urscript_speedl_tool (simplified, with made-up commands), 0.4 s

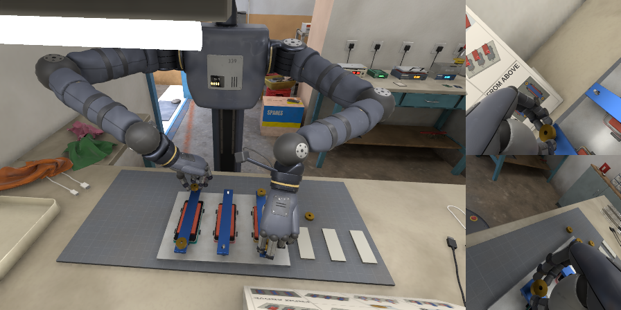R -102 458 464, 0 100 0, 93 0 37, 18, tips 15 28 124, 24 60 126, 6 61 124, -10 43 56, -22 42 50. L 87 458 279, 0 100 0, 25 0 97, 18, tips 15 -29 124, 23 -61 125, 6 -62 125, -10 -43 56, -22 -42 51. Base. Camera 533, 1 60 80, 100 -2 0

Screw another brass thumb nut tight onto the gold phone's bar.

right: speedl(in_tool([0.000, 0.002, 0.012, 0.00, 0.00, 0.00]), a=5)
right: rq_move(247)
right: set_thumb([-0.002, -0.011, 0.003])
right: set_index([0.000, 0.006, 0.002])
right: set_middle([0.001, 0.003, 0.002])
right: set_ring([0.000, 0.000, 0.000])
right: set_little([0.000, 0.000, 0.000])
left: speedl(in_tool([-0.001, 0.001, 0.008, 0.00, 0.00, 0.00]), a=5)
left: rq_move(247)
left: set_thumb([0.000, 0.000, 0.000])
left: set_index([0.000, 0.000, 0.000])
left: set_middle([0.000, 0.000, 0.000])
left: set_ring([0.000, 0.000, 0.000])
left: set_little([0.000, 0.000, 0.000])
set_base([0.000, 0.000, 0.000])
